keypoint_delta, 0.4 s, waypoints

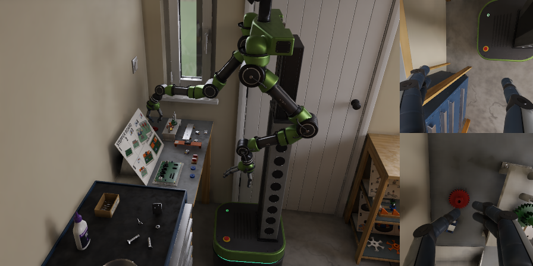R -301 1205 2146, 7 100 0, 99 -7 8, 21, tips 0 -19 145, 12 19 147, -12 18 147. L 216 1270 1578, -37 92 14, 91 39 -16, 126, tips 0 75 145, 12 -74 147, -12 -74 147. Base. Camera 2083, 0 52 85, 100 0 0

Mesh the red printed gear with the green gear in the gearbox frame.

R493506501493500500502500501t500500500i500500500m500500500 L500500500 B500500500
